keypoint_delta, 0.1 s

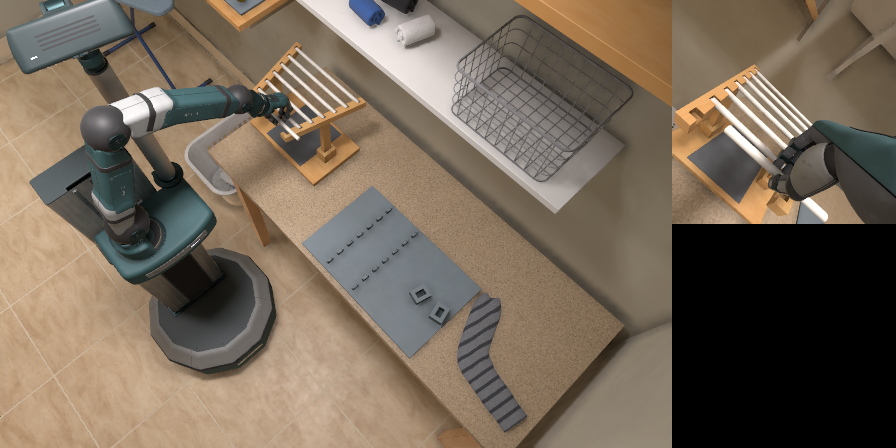R -207 1251 916, 0 100 0, 74 0 68, 8, tips 15 35 125, 21 58 125, 4 58 125. Base. Camera 1531, -2 91 41, 100 3 0

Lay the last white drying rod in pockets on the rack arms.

R500500500506500505494500495t501509497i499495498m500497499 B467500501
